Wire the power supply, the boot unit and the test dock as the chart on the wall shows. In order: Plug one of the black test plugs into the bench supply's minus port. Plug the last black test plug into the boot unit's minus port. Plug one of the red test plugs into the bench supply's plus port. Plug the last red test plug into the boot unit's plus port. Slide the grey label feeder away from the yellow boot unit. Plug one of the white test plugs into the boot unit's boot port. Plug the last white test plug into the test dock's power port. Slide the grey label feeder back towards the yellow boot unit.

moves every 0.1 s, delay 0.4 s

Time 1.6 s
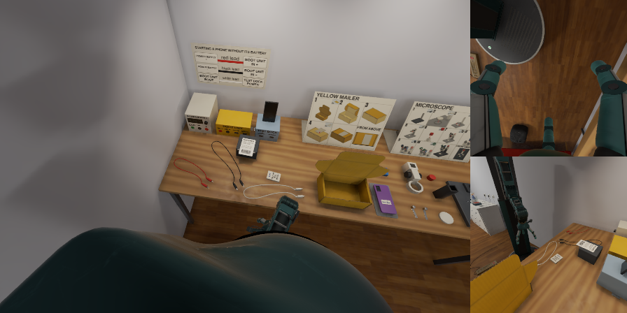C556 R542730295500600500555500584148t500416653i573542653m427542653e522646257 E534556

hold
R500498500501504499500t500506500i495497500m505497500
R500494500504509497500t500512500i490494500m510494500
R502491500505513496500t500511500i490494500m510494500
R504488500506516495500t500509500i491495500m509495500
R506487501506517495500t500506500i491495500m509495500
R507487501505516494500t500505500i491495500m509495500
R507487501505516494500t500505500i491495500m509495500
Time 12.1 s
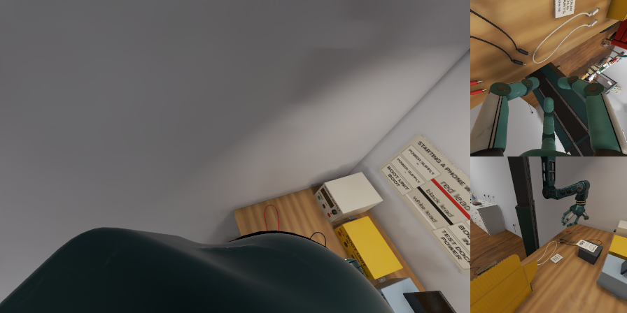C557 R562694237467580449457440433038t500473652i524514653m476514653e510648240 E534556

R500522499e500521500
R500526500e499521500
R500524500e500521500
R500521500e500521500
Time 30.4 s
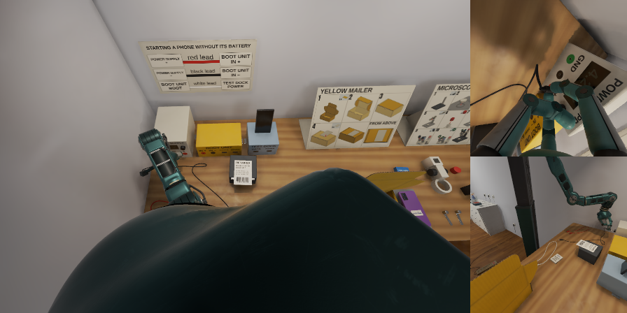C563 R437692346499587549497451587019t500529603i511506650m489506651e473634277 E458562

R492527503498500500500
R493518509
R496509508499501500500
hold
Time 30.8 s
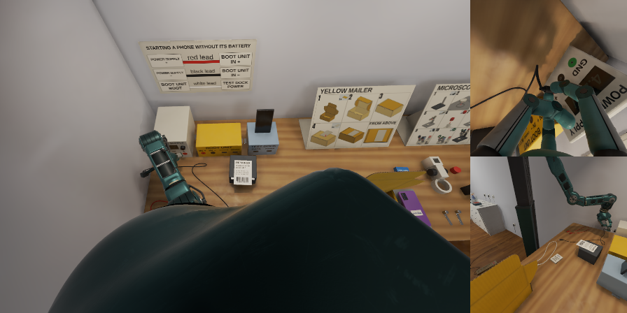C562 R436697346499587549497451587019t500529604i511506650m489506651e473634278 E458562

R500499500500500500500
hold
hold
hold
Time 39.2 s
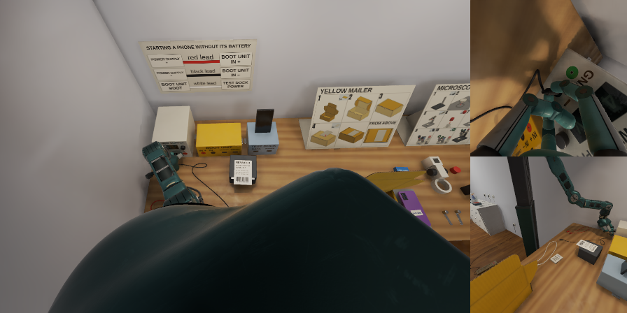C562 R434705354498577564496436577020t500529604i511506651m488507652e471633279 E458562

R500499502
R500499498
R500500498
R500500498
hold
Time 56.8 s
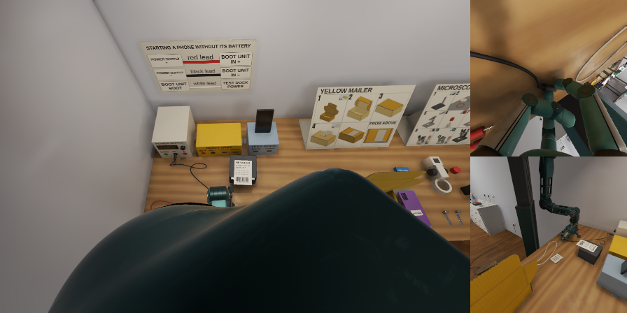C562 R503712280536583458555445437023t500530606i516509654m491505651e498645229 E458562

R499500506i498499500m504497498
R500500503t500499499m504497497
Ri497499499m504496498
Rt500500501i496499499m504496498
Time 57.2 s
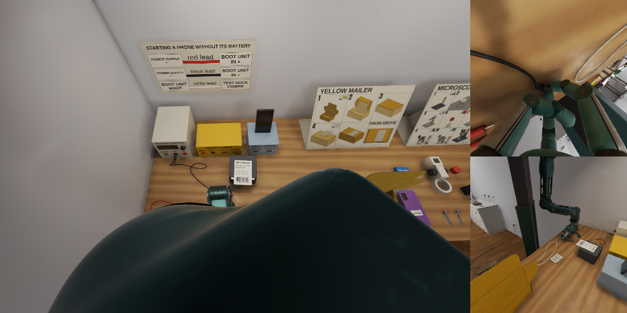C562 R503711281536583458555445437020t500530606i512507652m491505651e498645229 E458562

Ri493496497m503498497
Ri492495496m501499497
Rt500499498i491495496m499501498
Rt500499497i491495495m499501498
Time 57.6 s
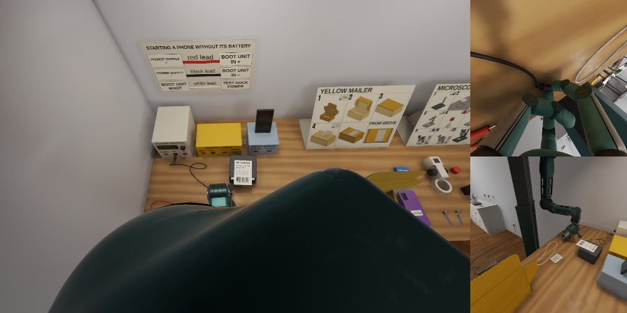C563 R502711282536583458554445437019t500529605i512507653m491505651e498645230 E458562

Rm499501500
Ri495497497m500500501
hold
hold
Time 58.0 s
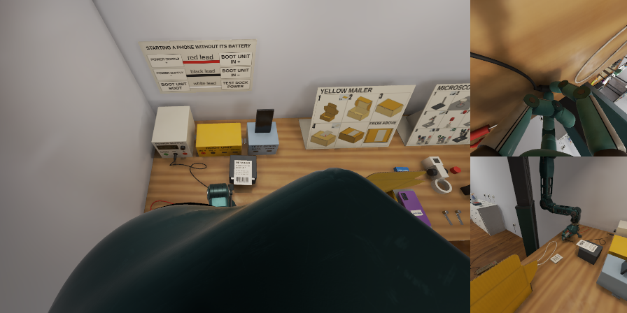C563 R503711282536583458554445437018t500529605i509505652m489506650e498645230 E458562

hold
hold
Rt500501503i507504500m493504500
Rt500501502m494504499
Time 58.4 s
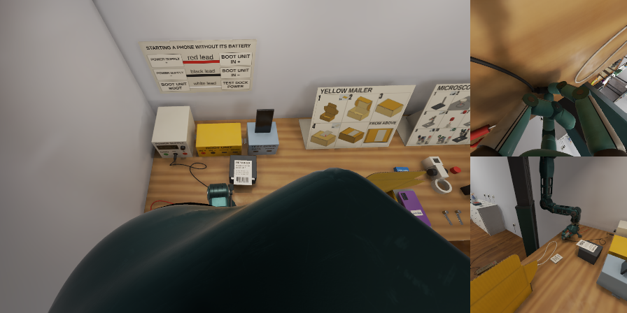C562 R503711282536583458554445437017t500529603i507504651m488507651e498645230 E458562

Rt500500499i507504500m494504499
Ri508504500m495503500
Ri507504501m498501502
Ri505503502
Ri502501502
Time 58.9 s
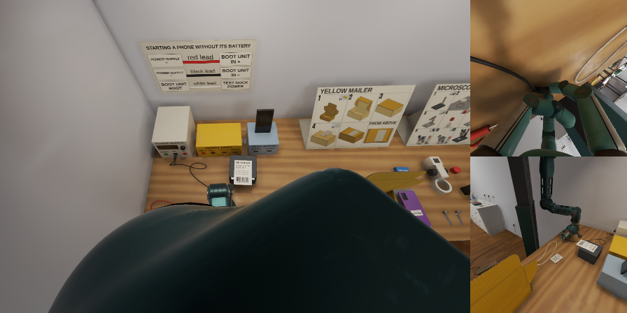C563 R502711282536583458554445437024t500529606i511506650m484509650e498645230 E458562

Rt500500501m501499501
hold
Rt500500502
Rt500501502
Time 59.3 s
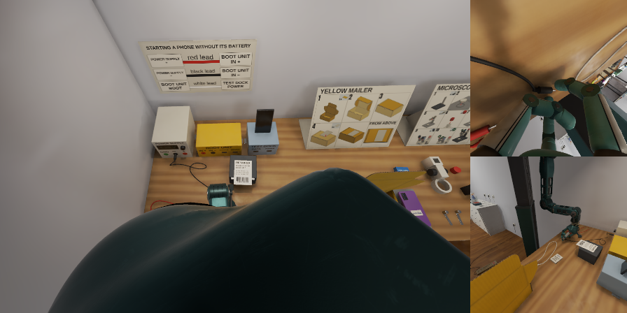C563 R503711282536583458554445437032t500529603i518511651m480511652e498645230 E458562

Rt500501502
hold
R498500501
R495500503501501501500
R494500504
R495500503501500501500
R497502502
R499504501
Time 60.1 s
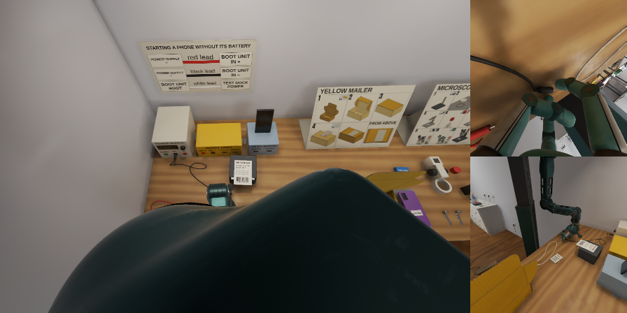C563 R502711283536583458554445437033t500530606i519511652m481511652e498645230 E458562

R500503500
hold
hold
hold
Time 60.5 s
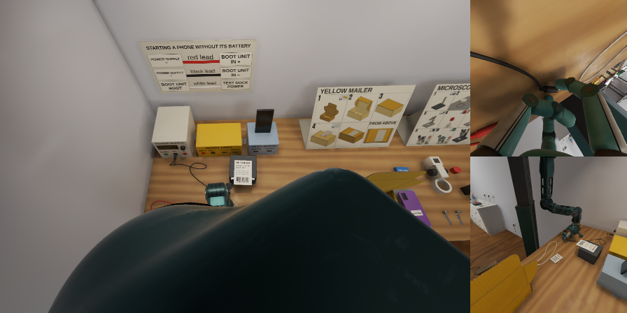C563 R500712284535584459555446436033t500530606i519511652m481511652e498645231 E458562

R500501500
hold
hold
Ri490494497m509495498
Ri489494496m511493496
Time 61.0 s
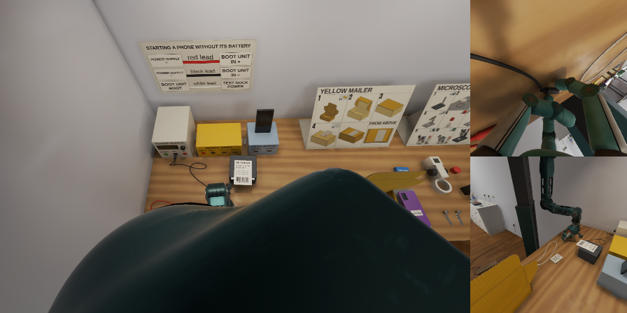C563 R500713284535584459555446436032t500530606i519511652m481511652e498645231 E458562

hold
Ri499499500m504497498
Ri502500502m500498500
Ri503500502m498498501
Ri504500502m497498501
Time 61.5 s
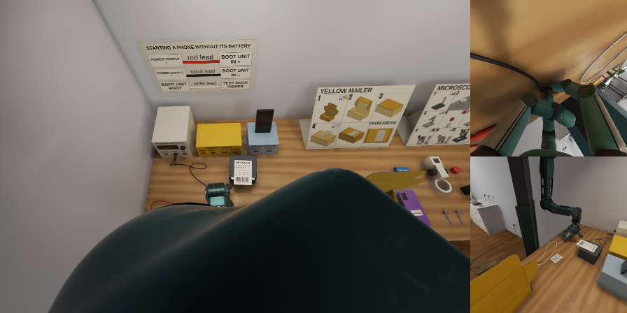C562 R500712284535584459555446436023t500530606i511507650m486508651e498645232 E458562

Ri505500502m496497501
R500502500t500499498i506501503m495497501
Rt500499497i507501503m494497501
Ri508501503m493496501
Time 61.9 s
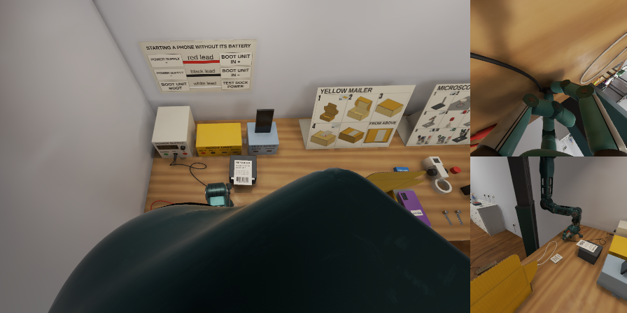C562 R500712284535584459555446436023t500530606i512507651m486508651e498645232 E458562

Ri494497497m508495497
Ri499500501m507496500
Rt500500501i493496500m514492492
Ri487492492m514492492
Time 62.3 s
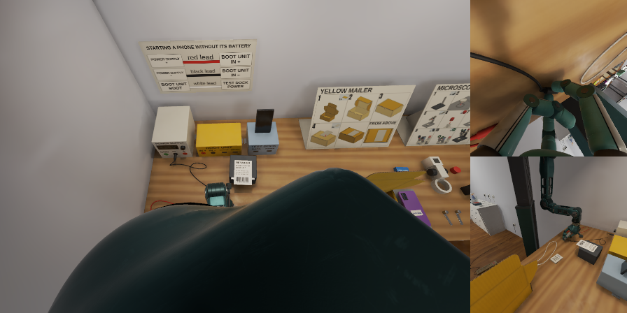C562 R500712284535584459555446436025t500529604i513507651m484509652e498645232 E458562

Rt500500502
Rt500500502m511494494
Ri488493493
Rt500500498i489493493
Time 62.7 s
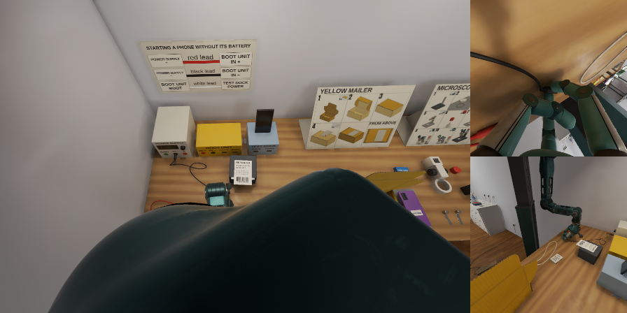C562 R500712284535584459555446436020t500529604i511506652m489507651e498645232 E458562

Ri489493493
Ri489492493m510494494
Ri489492493
Ri489492493
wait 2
R500499500
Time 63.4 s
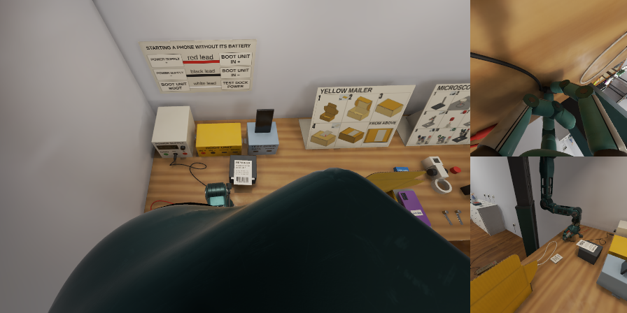C562 R500712284535584459555446436020t500529603i511506650m489506651e498645232 E458562

R500496500
R500490501
R499486501500499500500
R499487500499494499500
R498490501499488498500
R496490507498484498500
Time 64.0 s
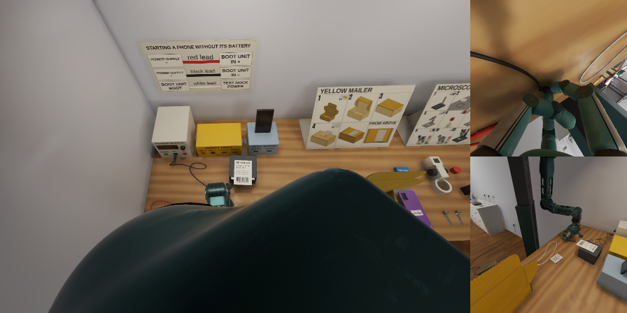C563 R500712284535584459555446436019t500529604i510506650m489506651e498645231 E458562

R495490512497482498500
R495491515498481498500
R494493515498481498500
R494494515499482498500
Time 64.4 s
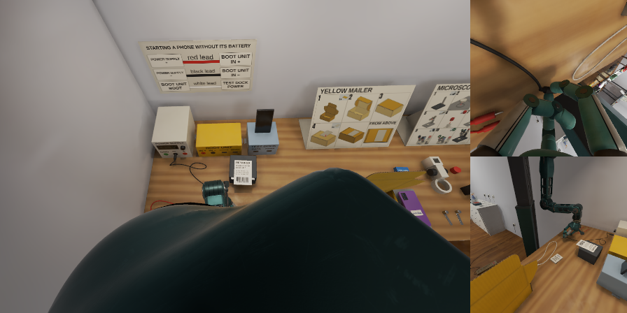C562 R500706284540584462560445441020t500529603i510506650m489506651e498645231 E458562

R494494515499482498500
R494495516499482498500
R494496517499482498500
R494496517500481498500
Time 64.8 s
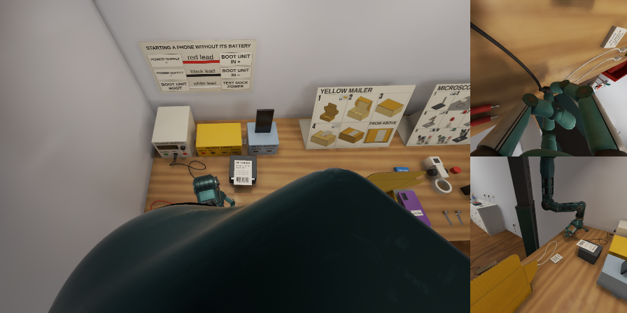C563 R498702290552581472572441462020t500529603i510506650m489506651e498646236 E458562

R494496517500481498500
R495497517500482499500
R495497517500482499500
R495497516500481499500
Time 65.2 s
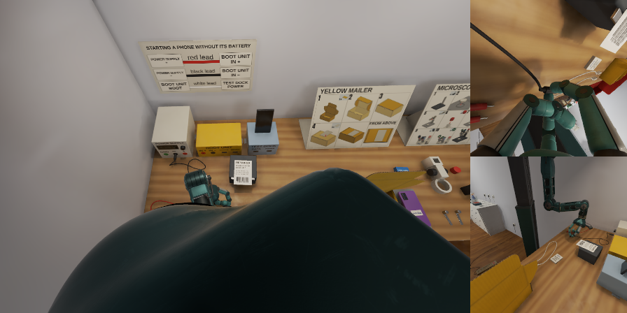C562 R495700298560579487577438484019t500529604i510506650m489506651e497646241 E458562

R496497516500481499500
R496497516500482500500
R496496517500482500500
R495497517500482500500
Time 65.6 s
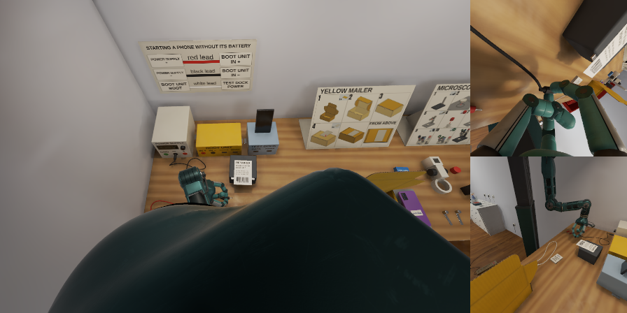C562 R493698306563577505577437506019t500529603i510506650m489506651e496646244 E458562

R495498517500481501500
R495498517500481501500
R496498516500482501500
R496498516499482501500
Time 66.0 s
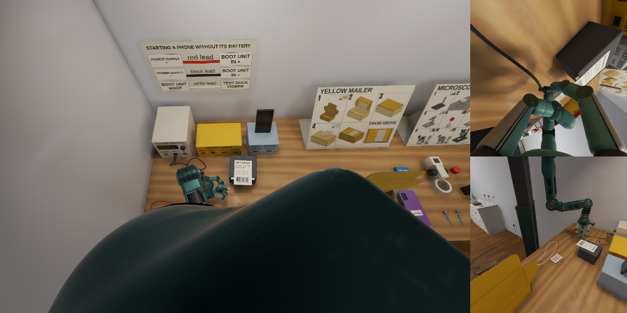C563 R491697314560577523572436528019t500529604i510506650m489506651e495646245 E458562

R496498517499481501500
R496498518499481501500
R496498517498482501500
R496499517498482501500
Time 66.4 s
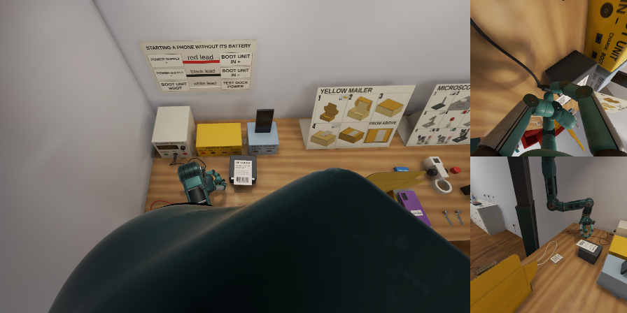C563 R488696322550578539562437547019t500529603i510506650m489506651e494646247 E458562

R497499518498481502500
R497498517497481502500
R497498517497482501500
R497499518497482500500
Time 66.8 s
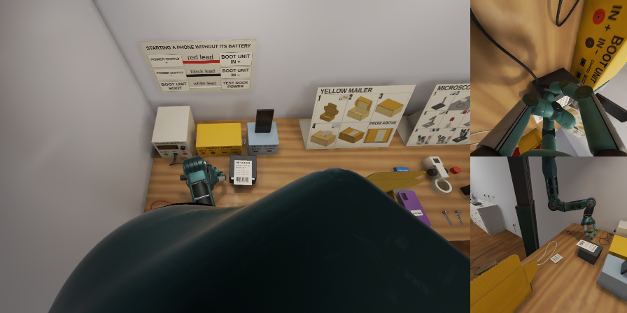C563 R486695330536579549546439564019t500529603i510506650m489506651e494645250 E458562

R497499518497481500500
R497499517497481501500
R497499515497482501500
R498499511497486500500
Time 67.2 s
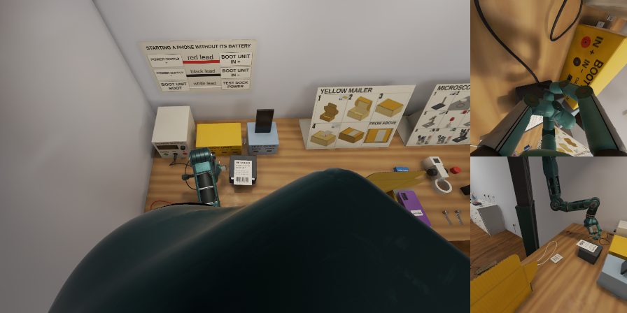C563 R484695338519582554528443577019t500529604i510506650m489506651e493644256 E458562

R499500507498490500500
R500500503499495500500
hold
hold
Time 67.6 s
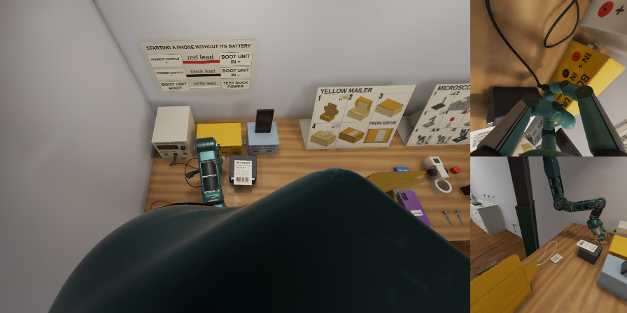C563 R483694345503585553505447585019t500529603i510506650m489506651e493642264 E458562

hold
R499506501496500500500
R497514503491500499500
R494519508488500499500
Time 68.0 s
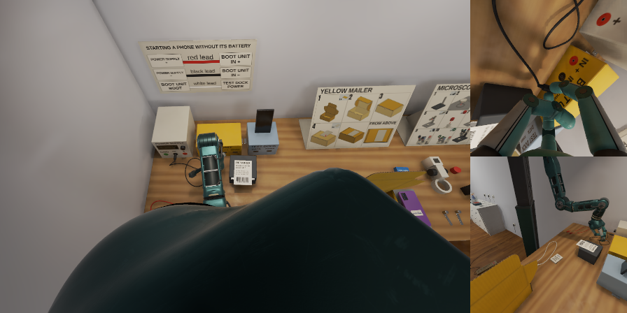C563 R482694347498586551497449586019t500529604i510506650m489506651e493642267 E458562

R491519512488500500500
R492512512490500500500
R495505510492500500500
hold
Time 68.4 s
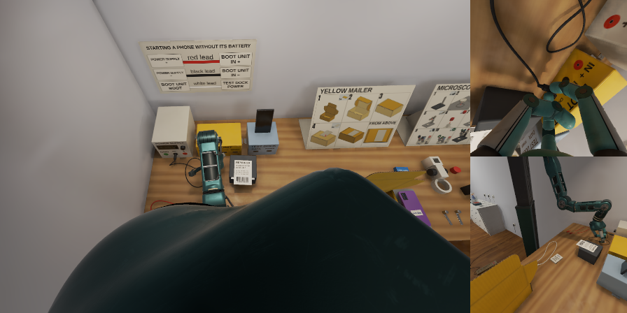C562 R481699348499590544496456590019t500529603i510506650m489506651e492640272 E458562

R500499501499500500500
hold
hold
R500499501499500500500
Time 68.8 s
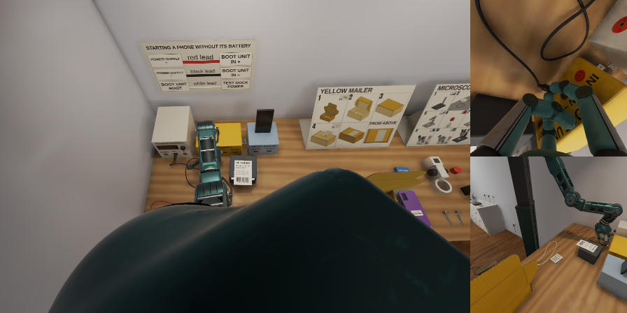C563 R479703352499595531496469595019t500529603i510506650m489506651e489633286 E458562

R500498502497501500500
R500499503
R501500504
R500500504
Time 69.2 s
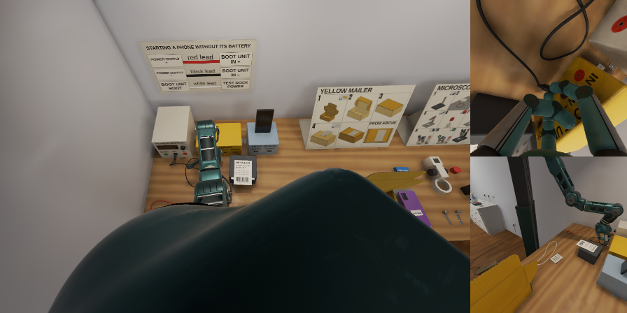C562 R479703352499595530496470595019t500529604i510506650m489506651e489632287 E458562

R499498505
R499499504
hold
hold
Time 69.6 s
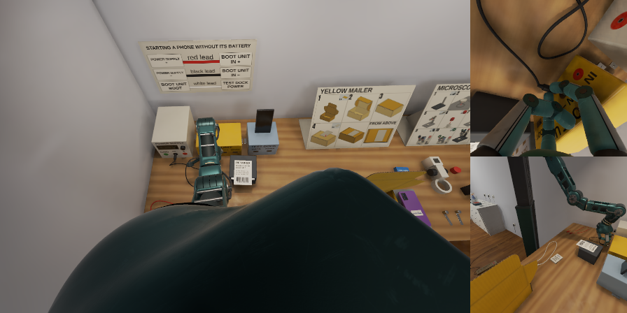C563 R479703353499596528497472596019t500529603i510506650m489506651e489630290 E458562

R500499501
hold
hold
hold
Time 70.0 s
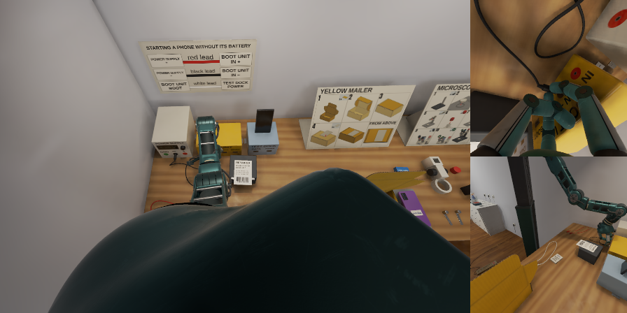C562 R479703354499596528497472596019t500529604i510506650m489506651e489629292 E458562

R500500502
R500500503
hold
hold
hold
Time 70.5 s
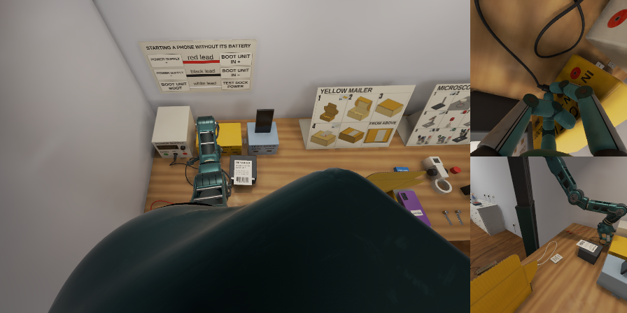C562 R479703354499596528497472596019t500529603i510506650m489506651e489629292 E458562

hold
hold
hold
R500499502
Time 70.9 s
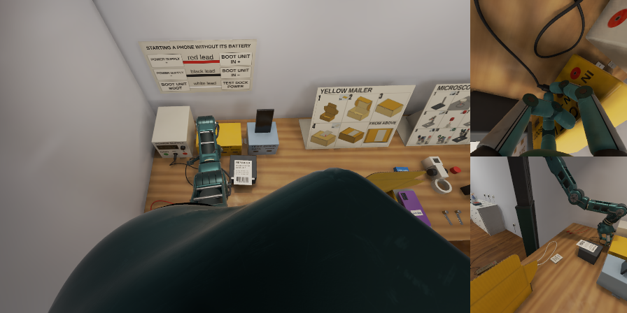C562 R479703355499596528497472596019t500529604i510506650m489506651e489629292 E458562

R500499501
R500500500
hold
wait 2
Rt500500502i505503499m494504499
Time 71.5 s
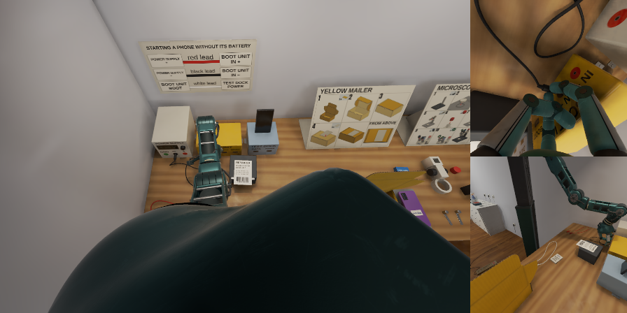C562 R479703355499596528497472596019t500529603i510506650m489506651e489629292 E458562

Ri506504499
Rt500500499
Ri508505502m494503502
Ri504502502m498501502
Ri501501502m500500502
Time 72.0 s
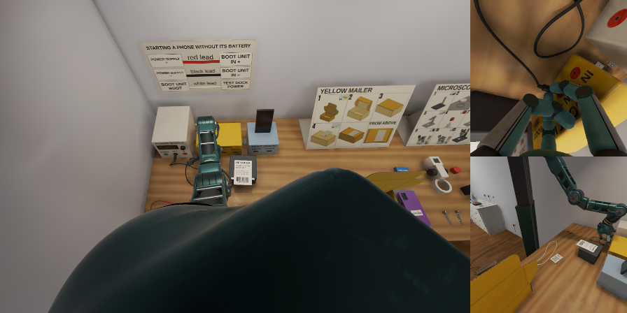C562 R479703355499596528497472596019t500529604i510506650m488507650e489629292 E458562

Ri499500502
Rt500500501
Rt500500502
hold
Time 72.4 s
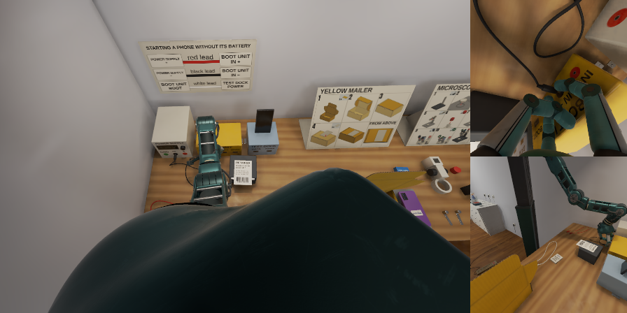C563 R479703355499596528497472596031t500529603i518510650m481511651e489629291 E458562

Rt500500502
hold
R500500500501500500500
R501502498508499500500
R501504496515499500500
R501504494518500501500
R500503494518500501500
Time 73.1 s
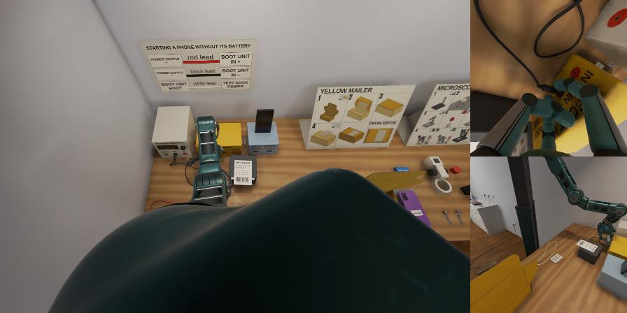C563 R479703355499596528497472596030t500529606i517510652m483510652e489629291 E458562

R500504495518499500500
R501504497517499500500
R501502498511500501500
hold
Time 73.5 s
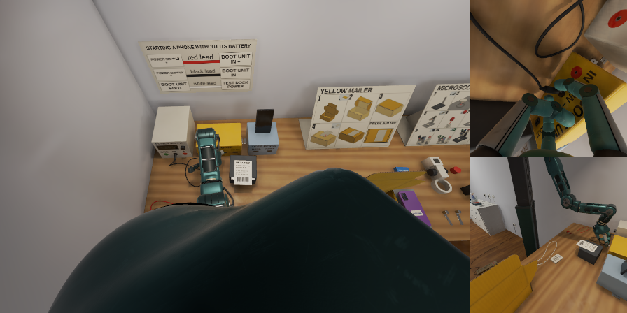C562 R479704353498588548497452588030t500529606i517510652m483510652e490637279 E458562

hold
hold
Ri489494496m510494497
hold
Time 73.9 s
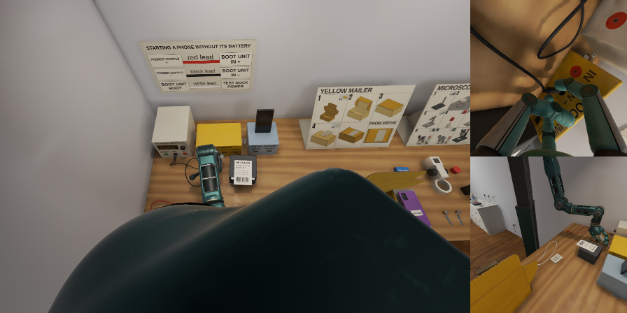C562 R479705353497577564497436577030t500529606i517510652m483510652e492642265 E458562

Ri490494497m510494497
Ri490494496m510494496
Ri489494495m511494495
hold
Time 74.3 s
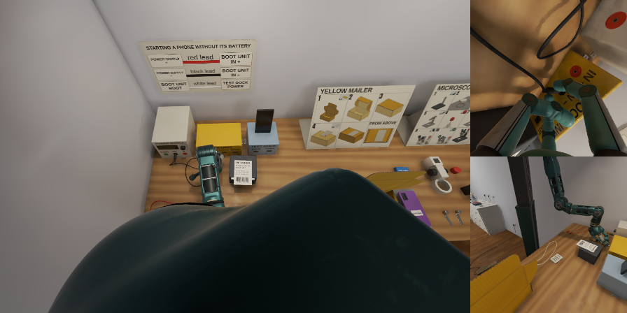C563 R479705352497577564497436577023t500529606i513507651m487508651e492642264 E458562

Rt500500498
Rt500500497
hold
hold
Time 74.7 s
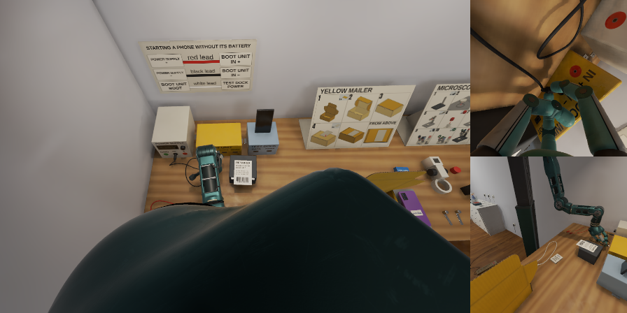C563 R479705353497577564497436577020t500529606i511506651m489506651e492642265 E458562

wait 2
R500499500
R500499502
R500500504
R500500505
R500499507
R500499509
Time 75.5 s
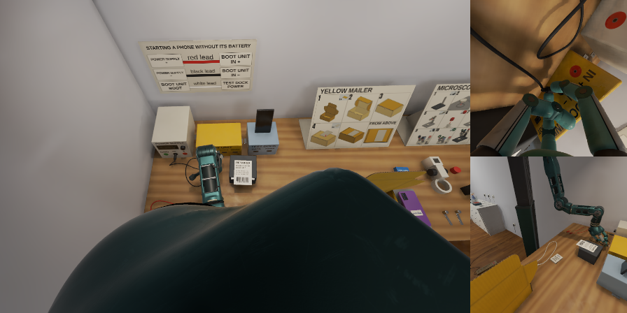C563 R479705353497577564497436577020t500529603i511506651m489506651e492642264 E458562

R500499510
R500499511
R500499511
R500499510t500500501
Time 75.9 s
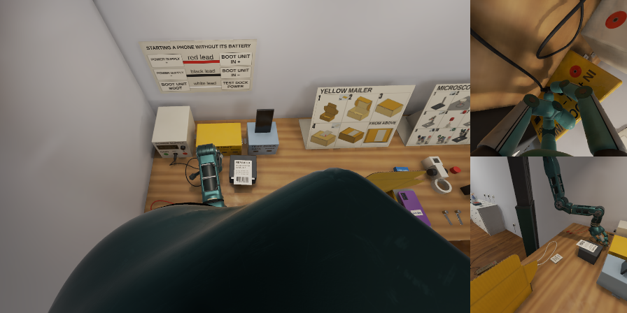C562 R479705354497577564497436577019t500529603i511506651m489506651e492642266 E458562

R500500510t500500502
hold
Rt500500502m509495496
hold
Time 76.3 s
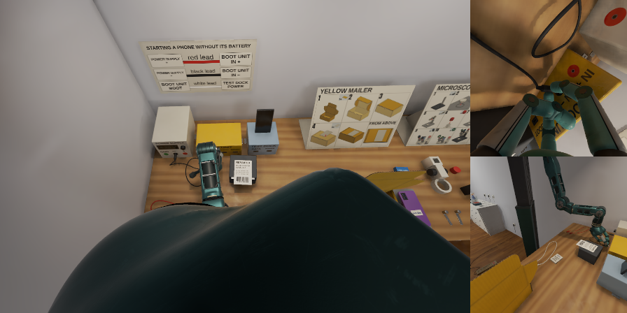C562 R479705356497577564497436577019t500529603i511506651m490506651e492641268 E458562

Rt500500498
hold
hold
hold
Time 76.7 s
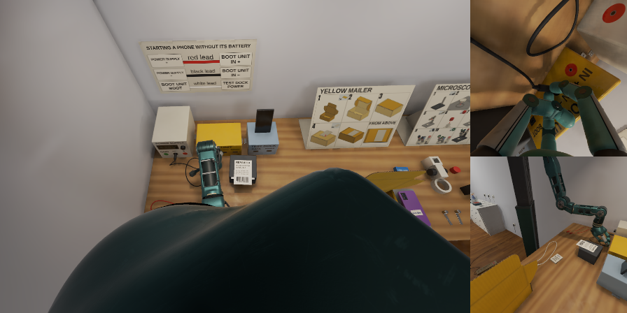C562 R479704357497577564497436577017t500529605i510506651m491505650e492641269 E458562

hold
R501501500
R501501496
hold
R501502497t500500503
Rt500500502
